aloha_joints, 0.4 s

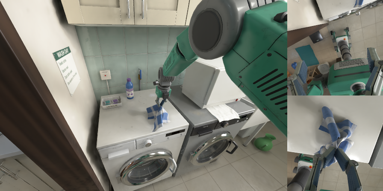R joints 126 -14 -7 78 20 -41 -11, 637 -215 992, 15 1 -99, 8 -100 0, 3. L joints 161 3 52 62 -18 -108 44, 394 75 1469, 0 0 -100, 0 -100 0, 116. Torso joints 367. Base. Head -10 32. Camera 133 -16 1393, 83 -15 -53, -18 -98 0
[2.804, 0.060, 0.913, 1.075, -0.319, -1.883, 0.776, 1.00, 2.205, -0.241, -0.118, 1.359, 0.349, -0.720, -0.184, 0.03, 0.367, 0.000, 0.000, 0.000, -0.178, 0.554]

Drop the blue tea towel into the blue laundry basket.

[2.804, 0.059, 0.913, 1.075, -0.319, -1.883, 0.776, 1.00, 2.427, -0.224, -0.074, 1.620, 0.342, -0.675, -0.210, 0.00, 0.367, 0.000, 0.000, 0.000, -0.178, 0.554]
